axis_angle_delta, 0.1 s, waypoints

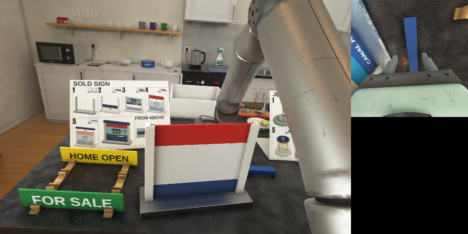R 585 13 57, 0 0 -100, 100 -2 0, 66. Camera -31 209 483, 92 -4 -40, -2 -100 6

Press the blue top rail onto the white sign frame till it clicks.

position: 0.1 -1.4 -0.9
